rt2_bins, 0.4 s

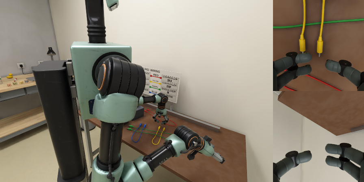R 507 -268 234, 81 -6 -59, 8 100 2, 22, tips 0 -20 129, 12 19 130, -12 19 130. L 548 231 49, 4 0 -100, -70 71 -2, 22, tips 0 20 129, 12 -19 130, -12 -19 130. Base. Camera -17 -541 717, 37 85 -38, 92 -39 2

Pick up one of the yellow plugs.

0 128 128 128 128 128 128 210 128 128 128 128 128 128 128 128 128 127 127 116 126 134 127 211 128 128 128 128 128 128 128 128 128 128 128 128
